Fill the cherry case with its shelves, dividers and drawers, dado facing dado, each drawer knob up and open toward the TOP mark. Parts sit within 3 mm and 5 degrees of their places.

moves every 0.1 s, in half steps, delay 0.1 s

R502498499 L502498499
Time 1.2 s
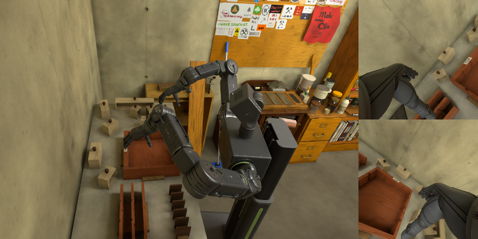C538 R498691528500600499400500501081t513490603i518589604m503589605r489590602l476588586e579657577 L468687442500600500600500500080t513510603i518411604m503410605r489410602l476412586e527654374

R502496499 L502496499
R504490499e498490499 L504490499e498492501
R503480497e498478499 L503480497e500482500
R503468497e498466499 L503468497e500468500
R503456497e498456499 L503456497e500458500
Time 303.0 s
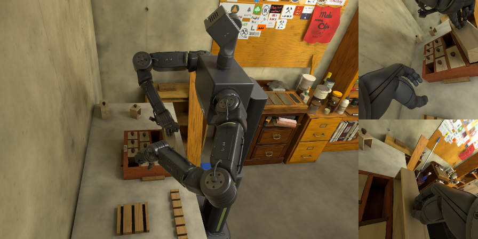C538 R502727508498600500550501586006t512530603i520547604m505550604r491536547l482535543e462638534 L477714438500600500567500426030t512482604i520440605m505439605r491466556l482467550e539652365

R501498502
hold
Rt501519492i498494498
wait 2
R503500503498500499500
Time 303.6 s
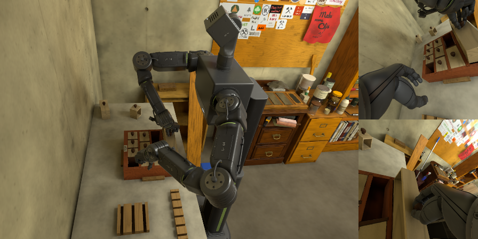C538 R502727508498600500550501586006t512530603i520547604m505550604r491536547l482535543e462638534 L477714438500600500567500426030t512482604i520440605m505439605r491466556l482467550e539652365

R503502503
R503504503
R501504504
R499504504
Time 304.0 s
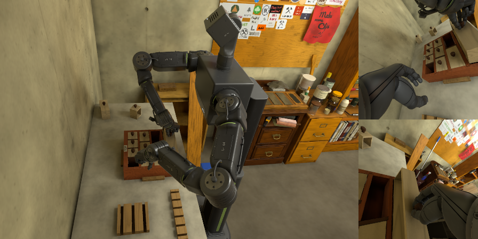C538 R502728508499600499550502586006t512530603i520547604m505550604r491536547l482535543e462638534 L477714438500600500567500426030t512482604i520440605m505439605r491466556l482467550e539652365

R497504505
R499504502
R502502499
R506502498
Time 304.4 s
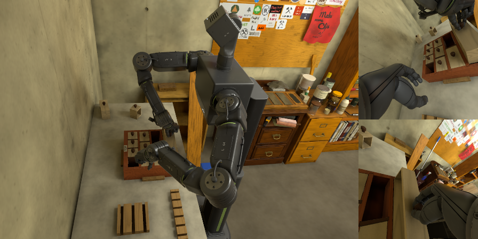C538 R501729508499600499551501586006t512530603i520547604m505550604r491536547l482535543e462639535 L477714438500600500567500426030t512482604i520440605m505439605r491466556l482467550e539652365

R508502500498500501500
R507502504
R504502507
R502504508
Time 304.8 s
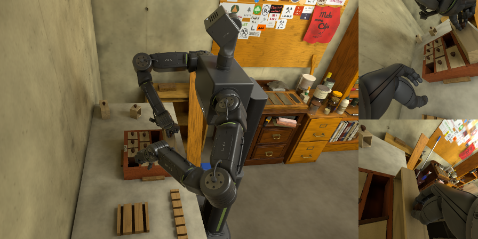C538 R502729508498600499550502586006t512529603i519547604m505550604r491536547l482535543e462639534 L477714438500600500567500426030t512482604i520440605m505439605r491466556l482467550e539652365

R500506506
Rt502520492i499496499
R500504506
R502502506
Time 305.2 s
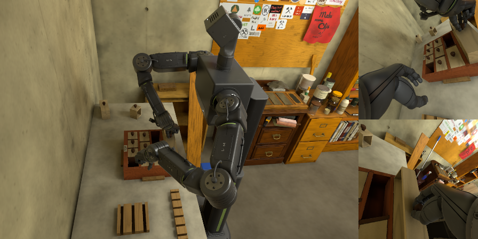C538 R502730507498600499551502586007t512528604i519546604m505549604r491536547l482535543e462640534 L477714438500600500567500426030t512482604i520440605m505439605r491466556l482467550e539652365

R502502506
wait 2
R502496506
R502492506
R502486506
R502484506
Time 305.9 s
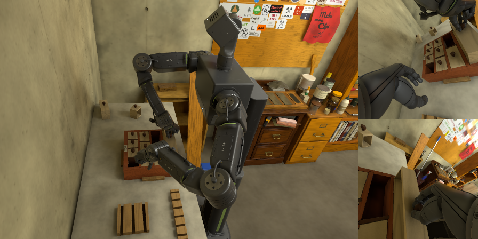C538 R502730508498600499551502586007t512529604i519546604m505549604r491536547l482535543e462639534 L477714438500600500567500426030t512482604i520440605m505439605r491466556l482467550e539652366

R501486504t503519492i499497499m500491495
hold
Rt502517493
R502498501
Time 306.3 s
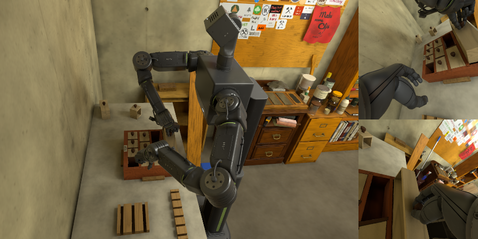C538 R502728508498600499550502586007t513530603i520547604m506550604r491536547l482535543e462638535 L477714438500600500567500426030t512482604i520440605m505439605r491466556l482467550e539652366

hold
Rt502518492m499490495
hold
hold
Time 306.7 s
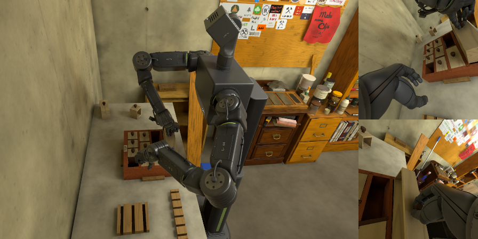C538 R502728508498600499550502586006t513530603i520547604m505550604r491536547l482535543e462638535 L477714438500600500567500426030t512482604i520440605m505439605r491466556l482467550e539652365

R502498501500498500500
R502496501500496500500t501519492i499494498m499489495
hold
R501496502500496500500
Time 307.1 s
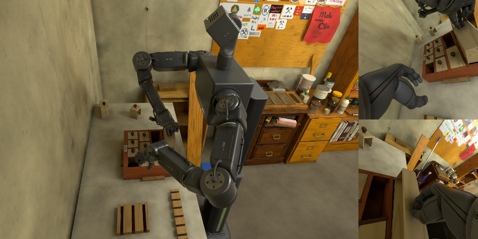C538 R502727508498600499549502587006t513530603i519548604m505550605r491536547l482535543e462638535 L477714438500600500567500426030t512482604i520440605m505439605r491466556l482467550e539652365

Rm500488494
hold
hold
R503500503502496501500
R502500501504494501500
